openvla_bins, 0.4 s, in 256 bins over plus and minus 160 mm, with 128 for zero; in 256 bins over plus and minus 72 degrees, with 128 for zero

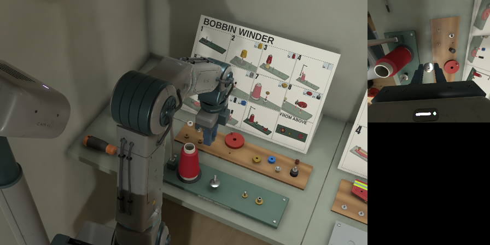R 73 39 1292, -1 69 72, 45 -64 62, 27. Base. Camera 1046, 1 -70 -72

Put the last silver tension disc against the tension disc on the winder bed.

141 176 80 128 128 128 49 128 128 128
